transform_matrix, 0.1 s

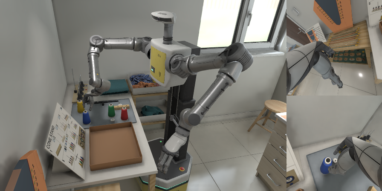R 622 -123 137, 30 15 -94, 46 -89 0, 30, tips 13 19 134, 16 83 136, 7 47 80, -11 43 71. L 377 619 214, 0 0 -100, -92 -40 0, 104, tips 9 10 133, 25 -112 135, 6 -113 135, -11 -113 131. Base. Camera 784 1187 948, -37 -79 -49, -91 42 2
right matrix: 0.835 0.459 0.302 0.622 0.432 -0.888 0.154 -0.123 0.339 0.002 -0.941 0.137; gripper: 0.030; thumb: 0.013 0.019 0.134; index: 0.016 0.083 0.136; middle: 0.007 0.047 0.080; ring: -0.011 0.043 0.071
left matrix: 0.398 -0.917 -0.001 0.377 -0.917 -0.398 -0.001 0.619 0.001 0.001 -1.000 0.214; gripper: 0.104; thumb: 0.009 0.010 0.133; index: 0.025 -0.112 0.135; middle: 0.006 -0.113 0.135; ring: -0.011 -0.113 0.131
base: 0.000 0.000 0.000

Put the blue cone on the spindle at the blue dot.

right matrix: 0.834 0.460 0.305 0.631 0.433 -0.888 0.155 -0.121 0.341 0.003 -0.940 0.113; gripper: 0.037; thumb: 0.012 0.014 0.134; index: 0.016 0.087 0.136; middle: 0.007 0.048 0.079
left matrix: 0.398 -0.917 -0.001 0.378 -0.917 -0.398 -0.001 0.619 0.000 0.001 -1.000 0.213
